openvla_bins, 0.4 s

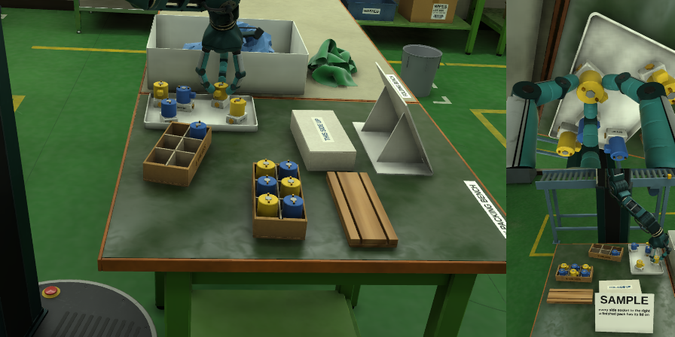R -77 -196 1417, -7 87 49, -6 49 -87, 32, tips 0 -25 153, 21 12 153, -20 11 153. Base. Camera 586, 7 -87 -49

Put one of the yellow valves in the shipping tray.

129 126 127 128 128 128 24 128 135 125 119 123 124 137 123 124 128 128 128
